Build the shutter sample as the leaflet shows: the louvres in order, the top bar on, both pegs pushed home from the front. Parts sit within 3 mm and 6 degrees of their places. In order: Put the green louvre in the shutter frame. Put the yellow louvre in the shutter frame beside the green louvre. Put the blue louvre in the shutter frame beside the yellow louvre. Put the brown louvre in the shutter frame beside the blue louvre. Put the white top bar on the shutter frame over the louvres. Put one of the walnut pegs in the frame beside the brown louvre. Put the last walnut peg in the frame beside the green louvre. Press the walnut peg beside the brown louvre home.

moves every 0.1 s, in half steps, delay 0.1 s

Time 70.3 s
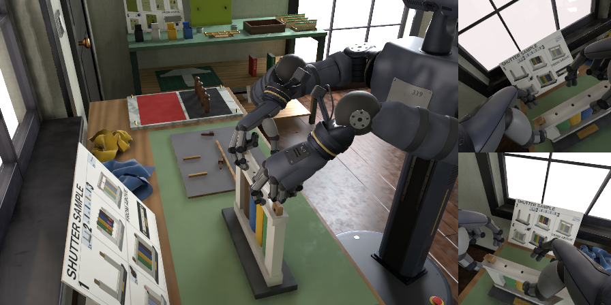C532 R514617426511588453403499476050t515514624i524579626m507579625r490540564l478539559e526618523 L522617397494598520597501525050t515486624i524421626m507421625r490460565l479461559e625588378

Rt499481500i494520499m499470471r500500502
Rt500479498i494520497m500472459
Rt500485498i495513497m502486466l500500501
Rm501496481
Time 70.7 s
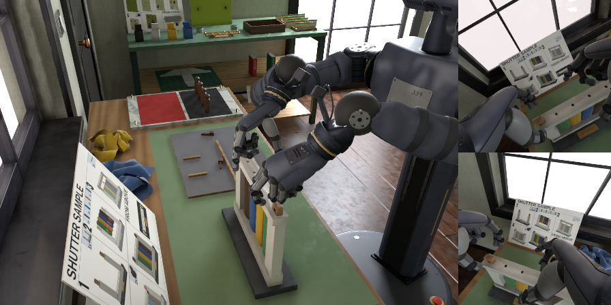C532 R514617426511588453403499476066t515493624i517603624m506545587r490540566l478539559e526618523 L522617397494598520597501525050t515486624i524421626m507421625r490460565l479461559e625588378

Rm500499492
hold
hold
hold
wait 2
